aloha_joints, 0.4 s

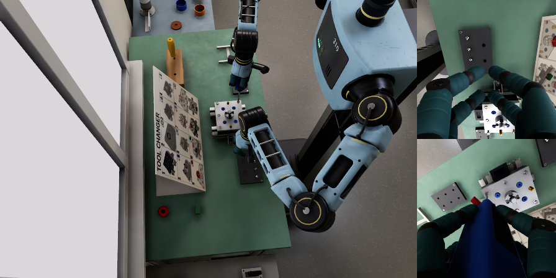R joints 53 43 -77 127 60 -96 16, 333 -111 1072, 1 -1 -100, 44 90 0, 18, tips 20 -17 129, 19 18 130, -19 17 130, -19 -17 130. L joints 56 50 -85 125 -120 85 71, 341 147 1033, 0 1 -100, 100 -7 0, 3, tips 19 10 131, 19 -10 131, -19 -9 131, -19 10 131. Torso joints 917. Base. Camera 482 577 2106, -1 -41 -91, -100 8 -2
[0.975, 0.881, -1.484, 2.176, -2.100, 1.482, 1.237, 0.03, 0.019, 0.010, 0.131, 0.019, -0.010, 0.131, -0.019, -0.009, 0.131, -0.019, 0.010, 0.131, 0.928, 0.753, -1.344, 2.222, 1.051, -1.670, 0.278, 0.16, 0.020, -0.017, 0.129, 0.019, 0.018, 0.130, -0.019, 0.017, 0.130, -0.019, -0.017, 0.130, 0.917, 0.000, 0.000, 0.000]

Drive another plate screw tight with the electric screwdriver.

[0.974, 0.881, -1.484, 2.176, -2.100, 1.482, 1.237, 0.03, 0.019, 0.010, 0.130, 0.019, -0.009, 0.131, -0.019, -0.009, 0.131, -0.019, 0.010, 0.131, 0.924, 0.754, -1.346, 2.219, 1.045, -1.665, 0.275, 0.03, 0.018, 0.009, 0.116, 0.019, -0.021, 0.105, -0.019, -0.021, 0.105, -0.017, 0.022, 0.104, 0.917, 0.000, 0.000, 0.000]
